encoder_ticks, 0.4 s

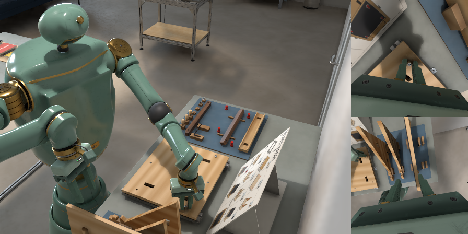R joints 97 59 -71 112 129 -120 78, 472 -279 315, 26 5 -97, 27 -96 2, 45. L joints 62 -4 -44 47 74 -119 33, 569 52 49, -1 1 -100, -66 -75 0, 16. Torso joints 381. Base. Camera 1084 -680 1037, -51 65 -56, 78 63 2
3147,2716,1242,3320,3518,679,2932,45,2753,2001,1549,2587,2890,697,2426,16,381,0,0,2048

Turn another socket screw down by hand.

3147,2717,1242,3321,3519,679,2933,45,2749,2004,1548,2600,2888,696,2432,9,381,0,0,2048
